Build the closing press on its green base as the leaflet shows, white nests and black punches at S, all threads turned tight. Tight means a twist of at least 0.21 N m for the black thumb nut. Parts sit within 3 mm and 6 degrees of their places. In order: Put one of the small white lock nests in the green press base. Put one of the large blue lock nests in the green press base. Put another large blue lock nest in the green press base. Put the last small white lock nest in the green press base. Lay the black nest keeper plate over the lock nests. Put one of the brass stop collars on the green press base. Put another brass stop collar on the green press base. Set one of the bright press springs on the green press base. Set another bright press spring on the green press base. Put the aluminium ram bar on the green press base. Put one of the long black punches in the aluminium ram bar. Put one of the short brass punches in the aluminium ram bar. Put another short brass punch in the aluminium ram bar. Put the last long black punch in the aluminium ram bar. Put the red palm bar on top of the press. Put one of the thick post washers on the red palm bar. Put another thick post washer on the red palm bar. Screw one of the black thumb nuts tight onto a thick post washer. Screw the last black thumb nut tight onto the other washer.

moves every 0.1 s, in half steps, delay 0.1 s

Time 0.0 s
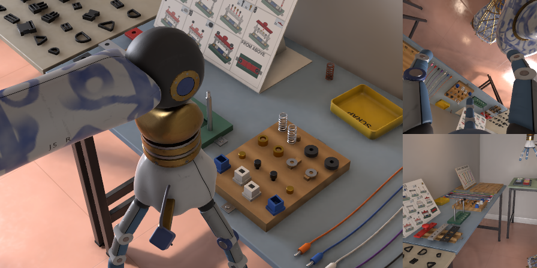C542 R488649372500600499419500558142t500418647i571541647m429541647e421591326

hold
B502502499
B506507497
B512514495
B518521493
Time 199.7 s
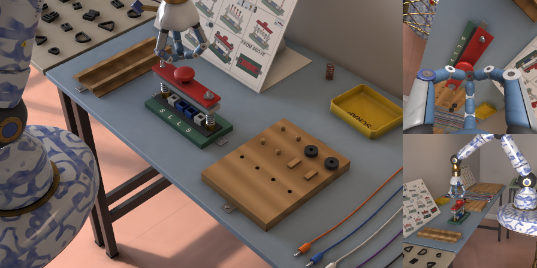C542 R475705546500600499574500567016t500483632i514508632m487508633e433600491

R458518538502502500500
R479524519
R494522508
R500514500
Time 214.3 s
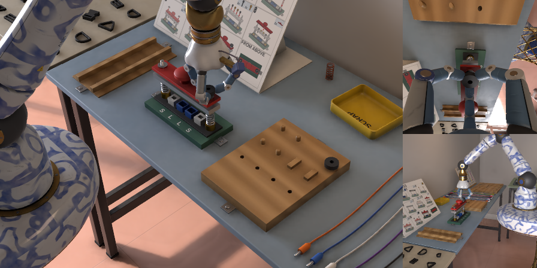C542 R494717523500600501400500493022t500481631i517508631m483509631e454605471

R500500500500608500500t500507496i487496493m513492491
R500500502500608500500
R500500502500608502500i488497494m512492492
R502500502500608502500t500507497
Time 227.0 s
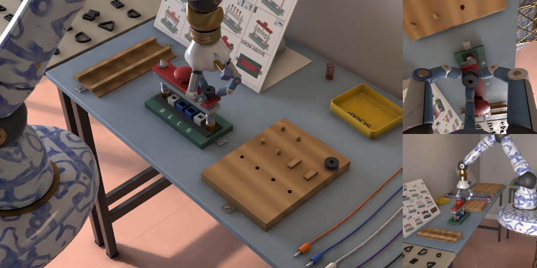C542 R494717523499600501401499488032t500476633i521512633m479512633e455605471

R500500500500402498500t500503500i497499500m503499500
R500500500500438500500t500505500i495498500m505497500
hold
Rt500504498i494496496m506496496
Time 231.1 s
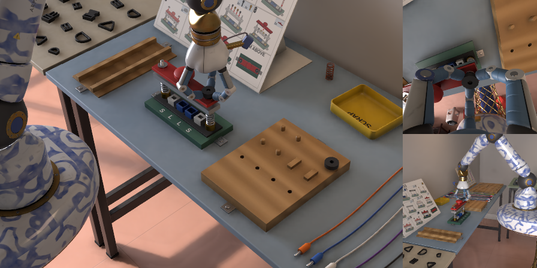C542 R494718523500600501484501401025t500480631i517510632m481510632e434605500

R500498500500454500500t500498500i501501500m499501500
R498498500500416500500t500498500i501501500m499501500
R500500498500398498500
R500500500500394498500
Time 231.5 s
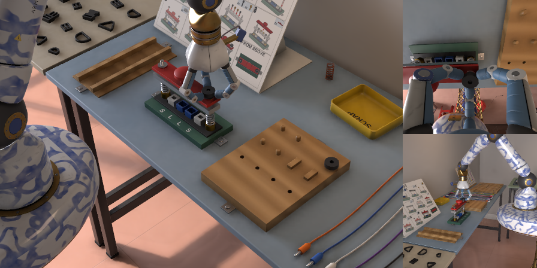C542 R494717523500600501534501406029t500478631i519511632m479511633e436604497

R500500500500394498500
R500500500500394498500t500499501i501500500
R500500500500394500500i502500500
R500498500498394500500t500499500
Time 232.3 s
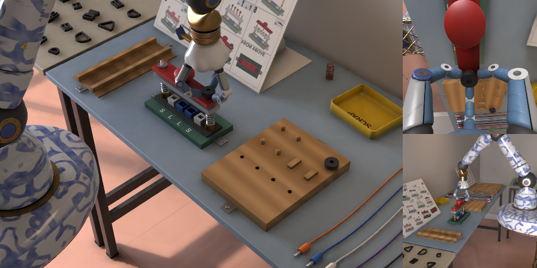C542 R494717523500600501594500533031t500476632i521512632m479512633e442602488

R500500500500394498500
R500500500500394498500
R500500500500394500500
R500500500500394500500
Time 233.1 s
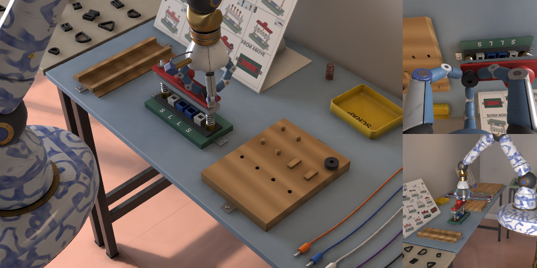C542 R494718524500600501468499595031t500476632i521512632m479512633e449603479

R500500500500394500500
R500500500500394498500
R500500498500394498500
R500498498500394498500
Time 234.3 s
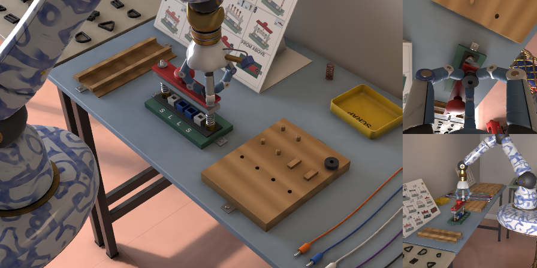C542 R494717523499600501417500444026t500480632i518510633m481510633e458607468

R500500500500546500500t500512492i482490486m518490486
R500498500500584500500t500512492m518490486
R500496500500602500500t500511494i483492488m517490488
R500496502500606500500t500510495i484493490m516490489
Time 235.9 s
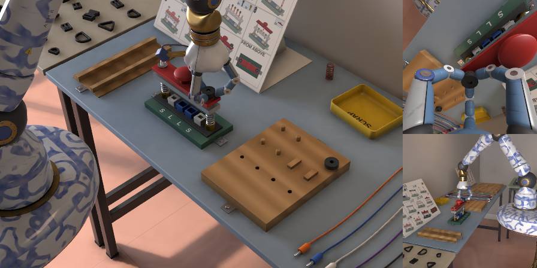C542 R494718523500600501563500577023t500481631i518508631m483509631e445602485

R502496500500608502500
R502496500500606502500
R502498500500606500500
R502498500500606500500
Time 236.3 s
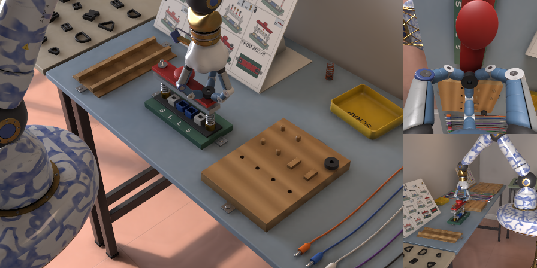C542 R494718523499600501599501510023t500481631i517509631m482509631e442603489

R502496500500606500500
R502496500500606502500
R502498500500606502500
R500498500500606500500
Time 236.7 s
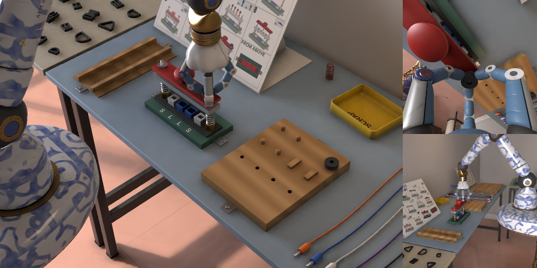C542 R494718523499600501584501445023t500481631i516509631m482509632e439603493

R500496500500606500500
R500498500500606502500
R500498500500608502500
R500496500500600500500
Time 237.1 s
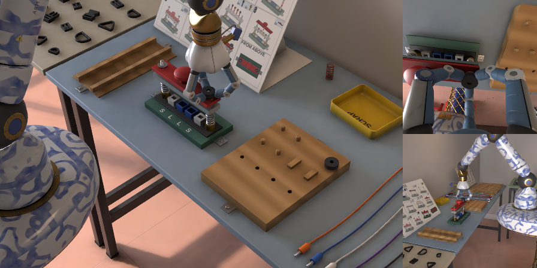C542 R494718523499600501521501402023t500481631i516509631m482509632e436604498

R500496500500564500500
hold
hold
hold
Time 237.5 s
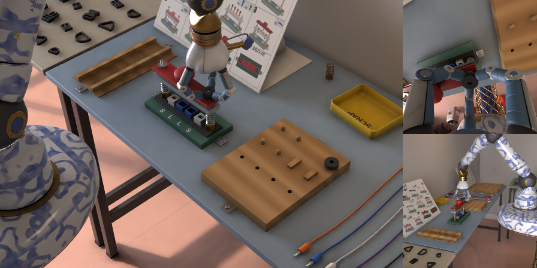C542 R494718523499600501483501401023t500481631i516509631m482509632e434605501

Rt500503498i495498497m506497496
R498498500500498500500t500499500i499500500m501500500
Ri501500500m499500500
R500498500500490500500t500498500i501500500m499500500
R500498500500454500500i501501499m498501499
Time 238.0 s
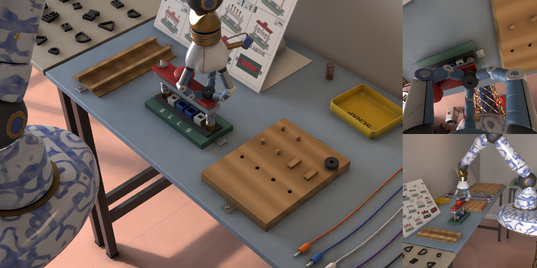C542 R494718523499600501485501401026t500480632i518510632m480510632e434605501

R500498500500416498500t500498499
R500500500500398498500t500499500
R500500500500394498500
R500500500500394498500
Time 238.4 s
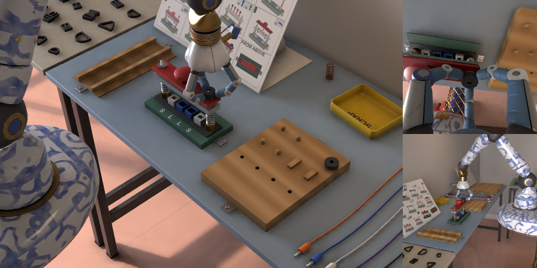C542 R494718523500600501543501410029t500478631i519511631m479511631e436604497

R500500500500394498500i501500500
R500500500500394500500t500499501i501500501m501500501
R500498500500394500500
R500498498500394498500
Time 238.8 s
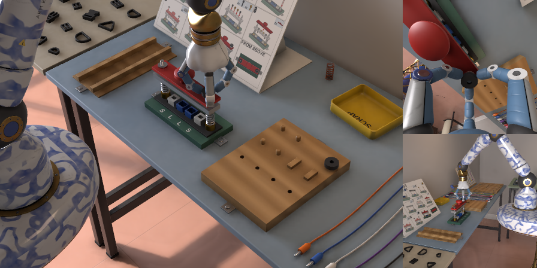C542 R494718524499600501594501466030t500477632i519511632m479511632e440603492

R500500498500394498500i501501500m500501500
R500500500500394498500
R500500500500394500500
R500500500498394500500
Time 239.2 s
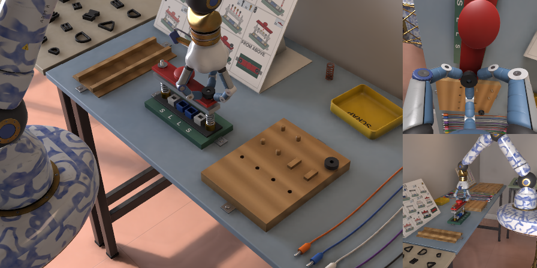C542 R494718523500600501586500551031t500477632i520512632m479512632e443602487

R500500500498394498500t500499500
R500500500500394498500
R500498498500394500500
R500500498500394500500
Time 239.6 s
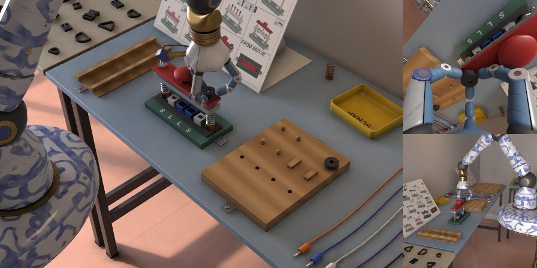C542 R494718523500600501526499597032t500476632i520512632m479512632e446603483

R500500500500394500500
R500500500500394498500
R500500500500394498500
R500500500500394500500
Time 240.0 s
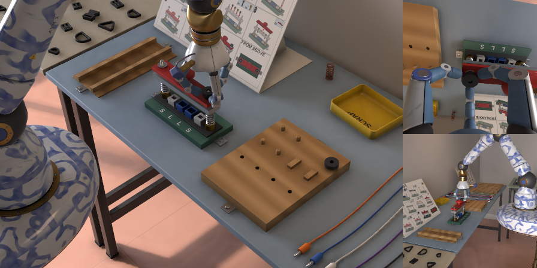C542 R494718523500600501450499587032t500476632i520512632m479512632e450603478

R500500500500394500500
R500500500500394498500
R500500500500394498500
R500500500500394498500
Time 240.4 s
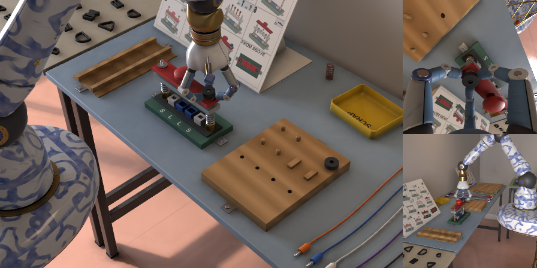C542 R494718523500600501407499536032t500476632i520512632m479512632e452604475

R500500500500394500500
R500500500500394500500
R500498500500402498500t500503500i498499500m502499500
R500500500500438498500t500505500i497498500m504498500
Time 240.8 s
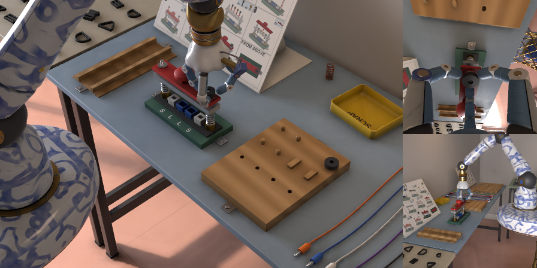C542 R494718523500600501412500453031t500476632i520512632m479512632e457607468

R500500500500478500500
R500500500t500504500i496498500m504498500
R500500500500510500500t500499500i500499500m501500500
R500500500500544500500t500506496i490494494m510494493
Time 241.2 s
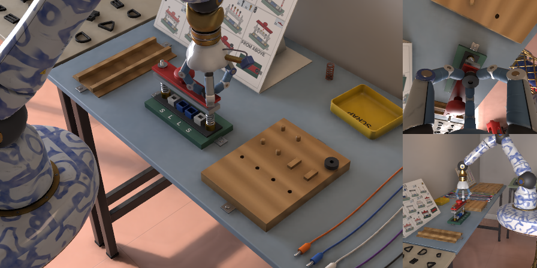C542 R494718523500600501416500445025t500480633i518511633m482511633e458607468

R500500500500582502500t500513490i481489485m519489484
R500500500500600502500t500517487i476487479m523486479
R500498500500604500500t500515490i477489482m522486482
R500496502500602500500i478491484m521487483
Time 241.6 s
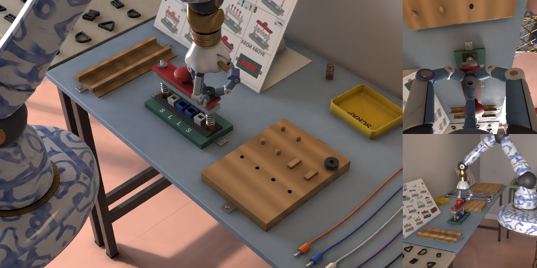C542 R494718523499600501400499510021t500482630i517508630m484510631e454605472

R500496502500602500500t500513492m520487484
R500496502500602500500i479492485
R500496502500604502500i479492486m519487485
R502496502500604502500t500512492i480493486m518488485
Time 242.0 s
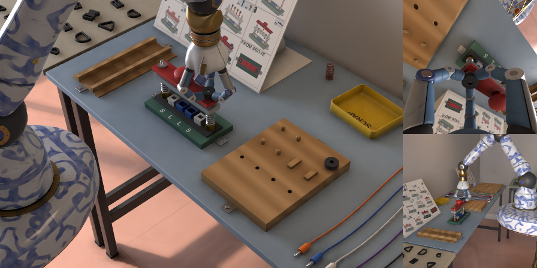C542 R494718523499600501434499575021t500482631i517508631m484510631e451604477

R502496502500602500500i480493487m518488486
R502496502500602500500t500511493
R502496502500604502500i481493487m517488487
R502496502500604502500i481494487
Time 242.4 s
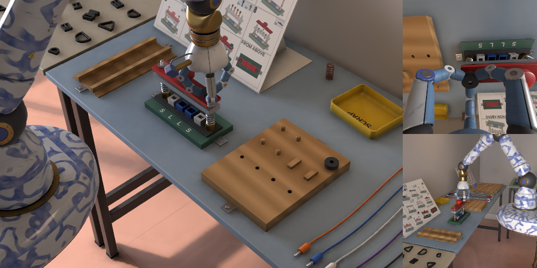C542 R494718523500600501494499600022t500482631i517508631m483510631e448603480

R502496502500604500500
R502496502500602500500
R504496502500602502500
R504498500500604502500
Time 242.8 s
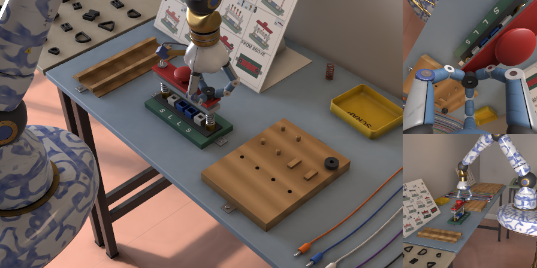C542 R494718523499600501564500577022t500481631i517509631m483509631e445602485

R504498500500596500500
R502496500500560500500
R502496500502522500500
hold
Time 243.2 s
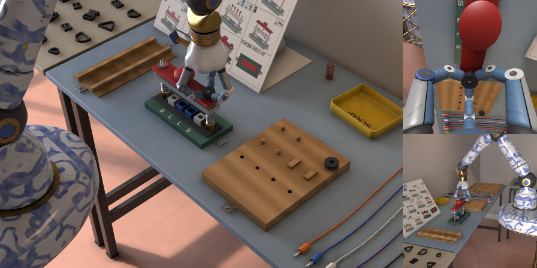C542 R494718523499600501595501532022t500481631i516509631m482509631e443603488

R502496500500500500500i483494488m518490487
hold
hold
R502496500500522500500
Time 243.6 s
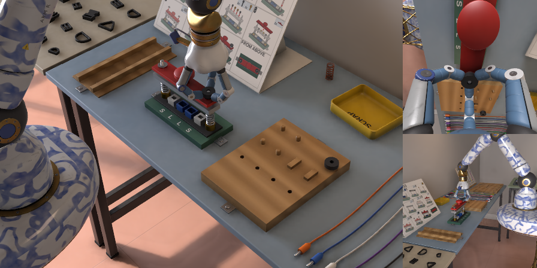C542 R494718523499600501595500531022t500481631i516509631m482509631e443603488

R502496500500544500500
R502496500500554500500
R502496498500556500500
R502496500500556500500
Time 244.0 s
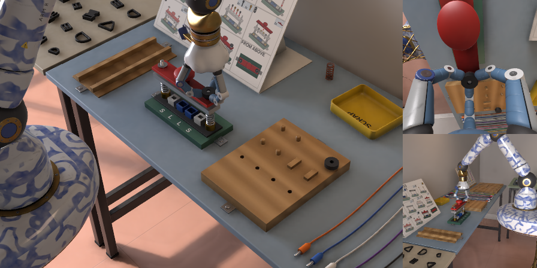C542 R494718523499600501600501495022t500481631i516509631m482509631e441603490

R502496500500556500500
R502496500502556500500
R502496500502556500500
R502496500500556500500
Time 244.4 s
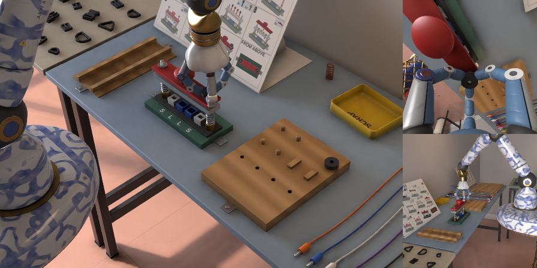C542 R494718523500600501590501456022t500481631i517508631m483510631e439603493

R502496500500556502500
R500496500500558502500t500511493i482496488m517489487
R502496500500558500500
R500496500500556500500i481497488m516487487
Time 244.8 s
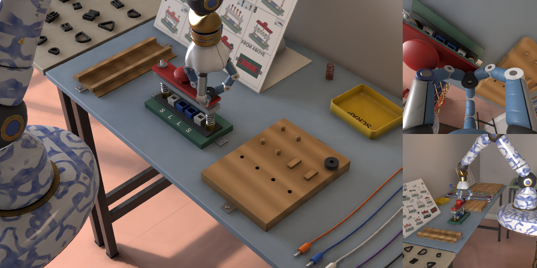C542 R494718523499600501564501423022t500481631i517508631m484512631e438604495

R500498500500554500500m515486487
R500498500500542500500
R502498502500528500500
R502498500500522500500m512483487
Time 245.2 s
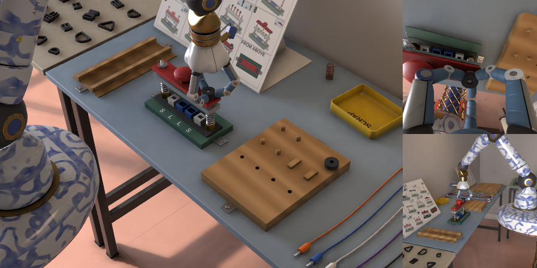C542 R494718523500600501539501408022t500481631i516509631m486513631e437604497

R500500500500496500500
hold
Ri483496489m512482487
hold
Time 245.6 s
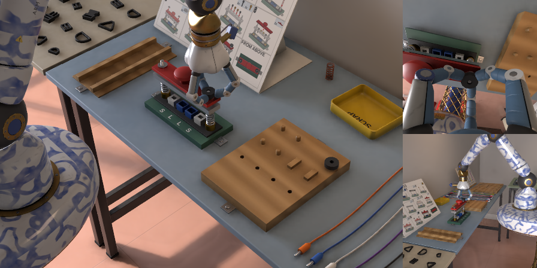C542 R494718523500600501541501409022t500481631i516510631m485512631e437604497

hold
Rt500509495i488496493m512489491
Rt500503499i495499498m504495498
Rt500499500i500500501m500500501
Rt500499500i500501500m499500500
Rt500498499i501501499m498500499
